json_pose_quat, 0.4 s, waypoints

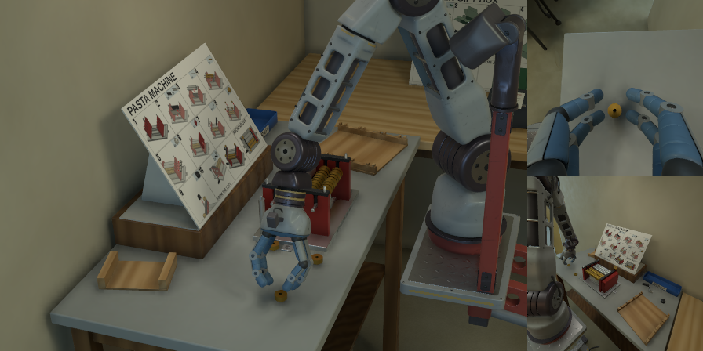R 618 376 50, 2 47 -88, 100 -2 1, 31, tips 18 -24 147, 18 24 146, -18 24 147, -18 -24 147. Base. Camera 143 1614 976, 33 -82 -46, -94 -35 -5
{"arm": {"position": [0.618, 0.376, 0.050], "rotation": [0.166, -0.692, -0.681, -0.174], "gripper": 0.031, "thumb": [0.018, -0.024, 0.147], "index": [0.018, 0.024, 0.146], "middle": [-0.018, 0.024, 0.147], "ring": [-0.018, -0.024, 0.147]}, "base": [0.000, 0.000, 0.000]}

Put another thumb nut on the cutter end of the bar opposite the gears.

{"arm": {"position": [0.616, 0.380, 0.021], "rotation": [0.167, -0.689, -0.684, -0.173], "gripper": 0.032}}
